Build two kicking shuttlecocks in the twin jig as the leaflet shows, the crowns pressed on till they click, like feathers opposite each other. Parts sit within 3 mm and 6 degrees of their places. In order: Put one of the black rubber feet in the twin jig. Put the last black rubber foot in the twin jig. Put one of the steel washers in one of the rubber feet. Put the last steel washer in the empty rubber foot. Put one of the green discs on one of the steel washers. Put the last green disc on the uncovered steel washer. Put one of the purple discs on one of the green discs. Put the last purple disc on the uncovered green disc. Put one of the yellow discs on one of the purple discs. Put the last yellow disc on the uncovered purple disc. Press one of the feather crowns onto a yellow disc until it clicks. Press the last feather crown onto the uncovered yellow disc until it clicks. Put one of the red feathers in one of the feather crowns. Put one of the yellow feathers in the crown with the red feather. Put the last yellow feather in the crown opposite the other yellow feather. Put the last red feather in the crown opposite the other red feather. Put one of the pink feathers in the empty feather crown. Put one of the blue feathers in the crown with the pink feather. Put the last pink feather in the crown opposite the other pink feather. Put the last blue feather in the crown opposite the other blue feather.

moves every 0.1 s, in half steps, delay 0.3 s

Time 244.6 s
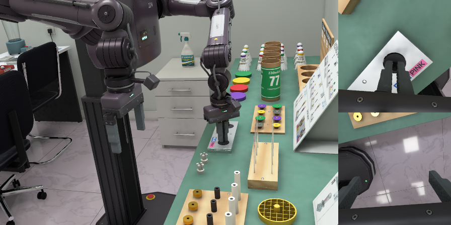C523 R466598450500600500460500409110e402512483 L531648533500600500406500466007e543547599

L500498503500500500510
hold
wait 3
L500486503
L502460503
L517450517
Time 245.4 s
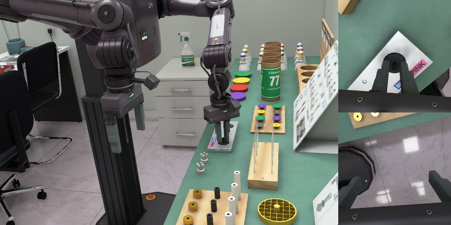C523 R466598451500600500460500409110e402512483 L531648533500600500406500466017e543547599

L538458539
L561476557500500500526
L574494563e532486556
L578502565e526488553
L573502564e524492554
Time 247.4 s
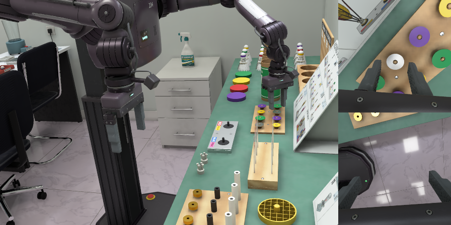C523 R466598450500600500460500409110e402512483 L591645583500600500406500466043e559538639

L497512502
L497524502
L497520502
L498508501
hold
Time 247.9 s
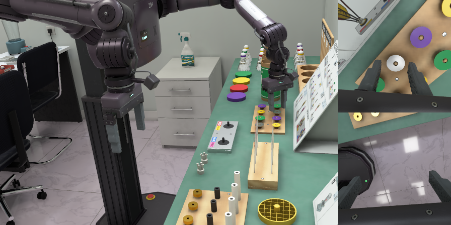C523 R466598451500600500460500409110e402512483 L591647583500600500406500466043e559540639

L498500501
L498500501498500501477
hold
L500498503500500500500
hold
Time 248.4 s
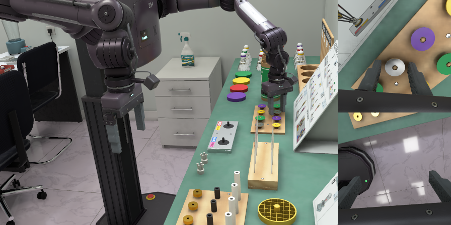C523 R466598451500600500460500409110e402512483 L591650583500600500406500466043e559542638

hold
hold
L498494501
L494474499
L486454498
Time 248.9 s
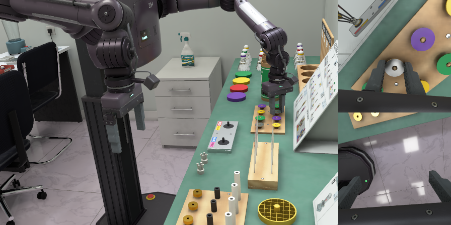C523 R466598451500600500460500409110e402512483 L591650583500600500406500466030e559542638

L459454490
L429468480
L414482473e498484494
L411490472e499492488
L409492469e499502481
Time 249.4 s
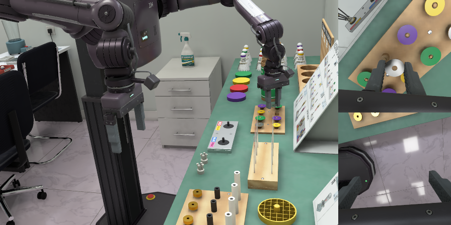C523 R466598451500600500460500409110e402512483 L585642581500600500406500466030e559538641

L408494467e499504474
L410496466e498506470
L410496466e496506463
L412500470e494508457
L424504473
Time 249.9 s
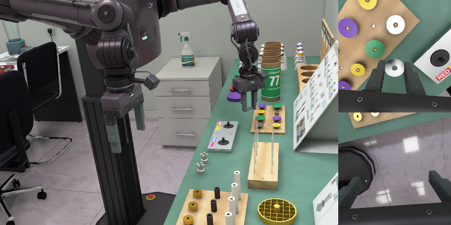C523 R466598450500600500460500409110e402512483 L560639571500600500406500466030e558536638

L450518482
L478530493
L494524502
L500512503
hold
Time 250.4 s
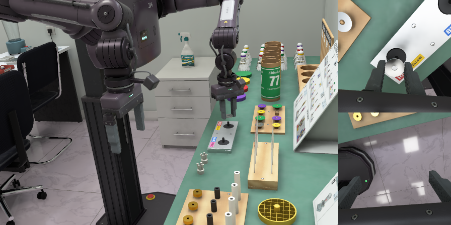C523 R466598450500600500460500409110e402512483 L541642564500600500406500466030e557539628

L500500503
hold
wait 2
L500502503
L497506502
L497506500
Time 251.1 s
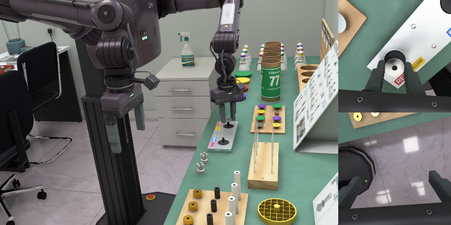C523 R466598450500600500460500409110e402512483 L541645564500600500406500466030e557541628

L499504498
L498504501
L498506504
L498508504
L500508503
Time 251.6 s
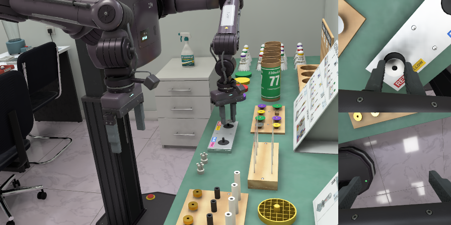C523 R466598450500600500460500409110e402512483 L541646563500600500406500466030e557542627

L500508503
L500506503
hold
hold
hold
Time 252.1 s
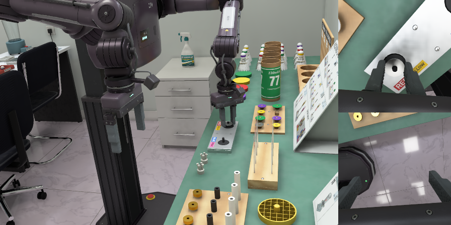C523 R466598451500600500460500409110e402512483 L540649564499600500406500466030e557543627

L498500501500500500515
L498500501500500500508
hold
L500498503
hold
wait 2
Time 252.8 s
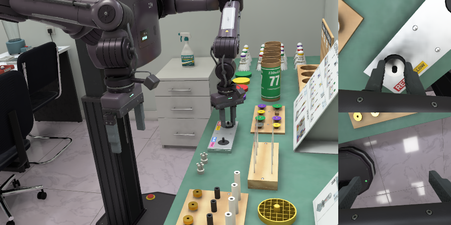C523 R466598450500600500460500409110e402512483 L540649564499600500406500466030e556544626

hold
L498486504
L499466506
L517454503
L544456496e501466504
L567470487500500500505
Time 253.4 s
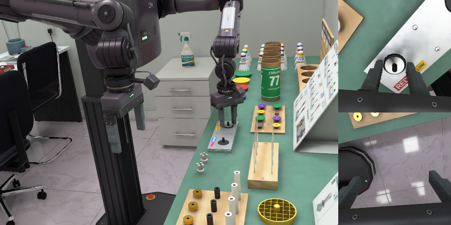C523 R466598450500600500460500409110e402512483 L540648564500600500406500466038e557543627

L578490486
L584504484
L584510484
L565516488
L531524495499500498500
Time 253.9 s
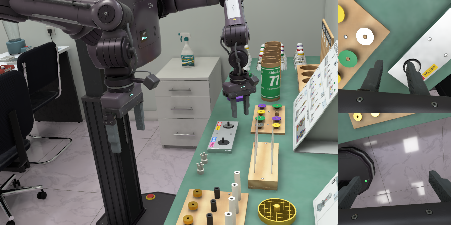C523 R466598451500600500460500409110e402513483 L554639561499600500406500466038e557537628

L507524503
L500516503
L497508502
hold
L500498503
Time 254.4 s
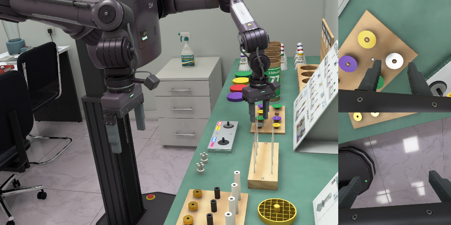C523 R466598450500600500460500409110e401512483 L568645558500600500406500466043e556541624

hold
hold
L502510503
L502520503
L501520504
L500512503
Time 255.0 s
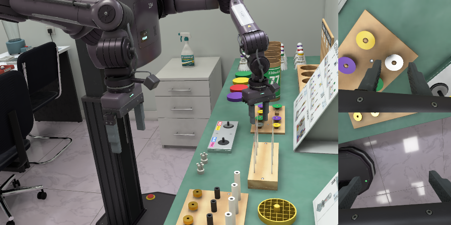C523 R466598451500600500460500409110e402512483 L568646558500600500406500466043e556542623

hold
hold
L498498504500500500478
hold
hold
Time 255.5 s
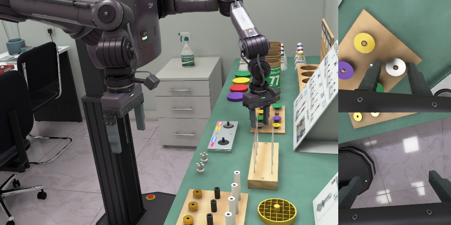C523 R466598451500600500460500409110e402512483 L568650559500600500406500466043e555544623

hold
hold
hold
L498494501e497492492
L496474501
L488454497
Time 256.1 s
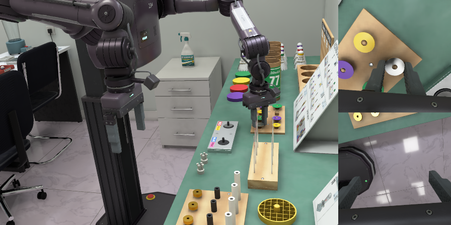C523 R466598451500600500460500409110e402512483 L568650559500600500406500466030e555544623

L464458477
L439472455
L423484444
L416492444e478504445
L416496447e474504443
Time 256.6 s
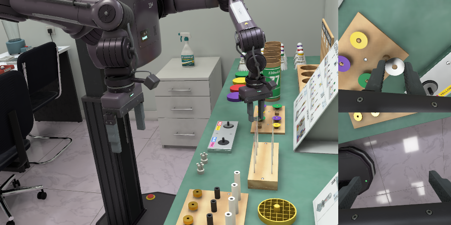C523 R466598451500600500460500409110e402512483 L563642555500600500406500466030e555540622

L418496448e470508440
L421496448e465510441
L425500450e462514444
L451514469e470516462
L480526490
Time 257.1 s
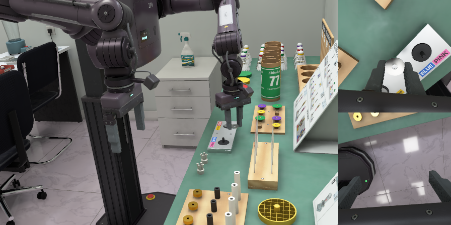C523 R466598450500600500459500409110e402512483 L540640538500600501406500466030e549541607

L496522501
L501510502
hold
hold
L497498502
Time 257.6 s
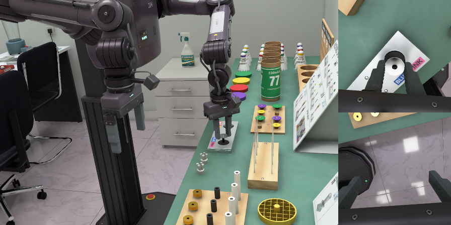C523 R466598451500600500460500409110e402512483 L532645532500600500406500466030e543545599

hold
hold
L500500507
L499502508
L497504507
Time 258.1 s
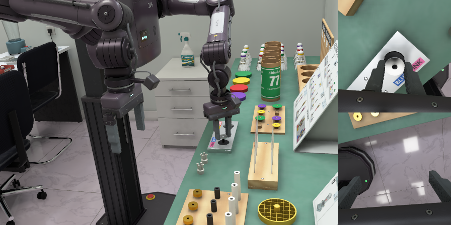C523 R466598450500600500460500409110e402512483 L531645532500600500406500466030e543545599

L500504503
L500504503
L498506504
L498508504
L500510503
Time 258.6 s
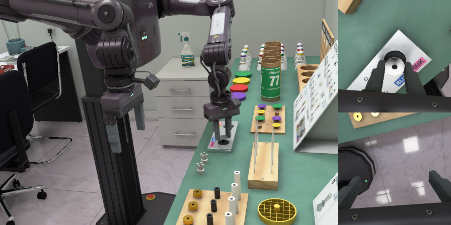C523 R466598451500600500460500409110e402512483 L531646533500600500406500466030e543546599

L500510503
L500508503
hold
hold
hold
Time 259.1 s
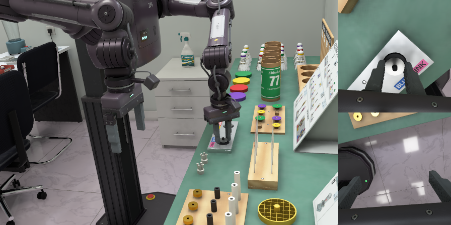C523 R466598451500600500460500409110e402512483 L531649533500600500406500466030e543547599

L500498503500500500514
L500498503500500500508
hold
hold
hold
hold
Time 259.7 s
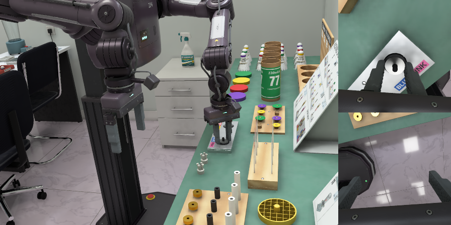C523 R466598451500600500460500409110e402512483 L531649533500600501406500466039e543548599

L500484503
L498460504
L512448521
L537454545
L557470563503500500511e534474552
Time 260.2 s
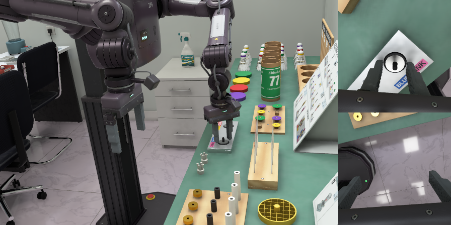C523 R466598450500600500460500409110e402512483 L531647533500600500406500466038e543547599

L567490570504500502500e530478552
L568500572504500502500
L568500572504500502500
L568500572504500502500
L568500574504500502500
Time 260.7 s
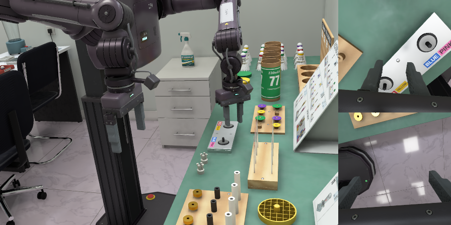C523 R466598451500600500460500409110e402513483 L545639547499600502406500466038e551539611

L569502579506500501500
L566502578e510488545
L567502577503500500500
L572502574503500500500
L574502573504500502500
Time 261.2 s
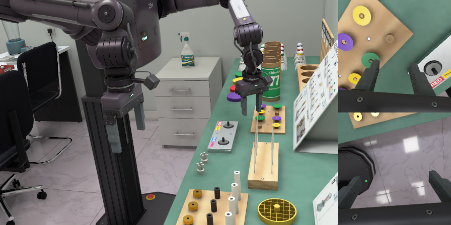C523 R466598451500600500460500409110e402513483 L564640567498600506406500466049e557538628

L575498574504500502500
L571498572504500499500e501494519
L567500570504500499500e500494510
L550510556503500500500
L527524535
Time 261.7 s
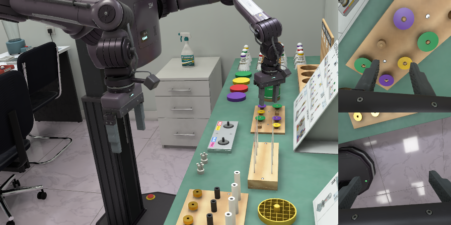C523 R466598451500600500460500409110e402512483 L585640588496599509406499466049e558536640

L511528519
L505518507
L501508502
hold
hold
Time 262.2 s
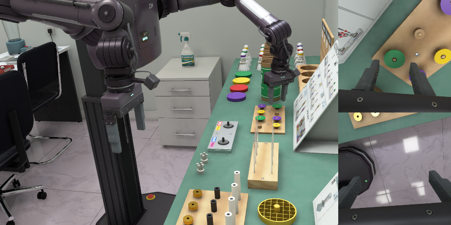C523 R466598451500600500460500409110e401513484 L595645598496599511406500466049e559538642

hold
L497510500
L496520498
L497518500e501522492
L498510501e500522497
L500504503
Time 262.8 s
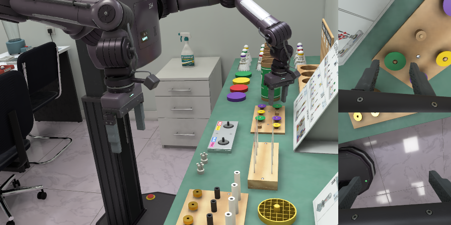C523 R466598451500600500460500409110e401513484 L595647598496599511406500466049e559539641

hold
hold
L498498501500500500477
hold
hold
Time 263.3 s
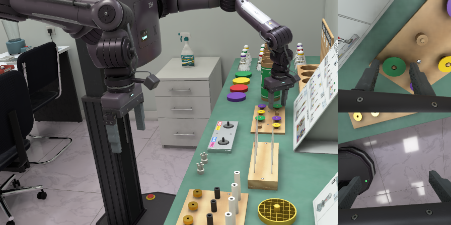C523 R466598451500600500460500409110e402512483 L595650597496599511406500466049e559542641

L498500504
hold
hold
L498496501
L496478501
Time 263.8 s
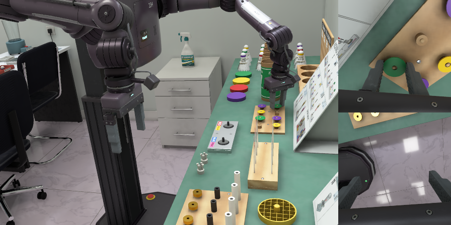C523 R466598451500600500460500409110e402512483 L595650597496599511406500466036e559542641

L489458498
L463460482
L438472465
L426484455
L422492453
L417496453e497500472
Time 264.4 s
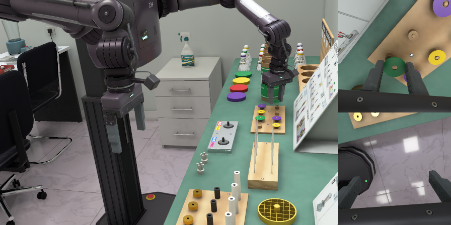C523 R466598451500600500460500409110e402512483 L591643595496599511406500466035e559539643

L415494453e498496470
L415492453e496500463
L418494450e493490453
L419498452e489494444
L419498452e490502448
